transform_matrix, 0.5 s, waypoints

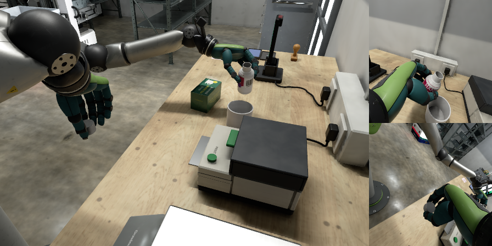R 488 91 209, 0 0 -100, -50 87 0, 22, tips 16 29 124, 20 66 126, 4 65 125, -12 60 121, -27 62 109. L 732 523 155, 57 -55 -61, -79 -57 -22, 37, tips 15 -22 124, 21 -72 125, 3 -74 125, -13 -73 122, -28 -70 110. Camera 804 -209 502, -28 75 -59, 94 34 -1
right matrix: -0.865 -0.501 -0.001 0.488 -0.501 0.865 -0.001 0.091 0.001 0.000 -1.000 0.209; gripper: 0.022; thumb: 0.016 0.029 0.124; index: 0.020 0.066 0.126; middle: 0.004 0.065 0.125; ring: -0.012 0.060 0.121; little: -0.027 0.062 0.109
left matrix: 0.228 -0.789 0.570 0.732 -0.607 -0.573 -0.551 0.523 0.761 -0.221 -0.610 0.155; gripper: 0.037; thumb: 0.015 -0.022 0.124; index: 0.021 -0.072 0.125; middle: 0.003 -0.074 0.125; ring: -0.013 -0.073 0.122; little: -0.028 -0.070 0.110

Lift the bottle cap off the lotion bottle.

right matrix: -0.865 -0.501 -0.001 0.489 -0.501 0.865 -0.001 0.090 0.001 0.000 -1.000 0.208; gripper: 0.006; thumb: 0.018 0.057 0.113; index: 0.019 0.044 0.118; middle: 0.004 0.055 0.121; ring: -0.013 0.060 0.121
left matrix: 0.227 -0.789 0.571 0.733 -0.625 -0.567 -0.536 0.522 0.747 -0.235 -0.622 0.155; gripper: 0.022; thumb: 0.021 -0.068 0.103; index: 0.020 -0.045 0.116; middle: 0.004 -0.057 0.120; ring: -0.012 -0.066 0.120; little: -0.028 -0.067 0.110
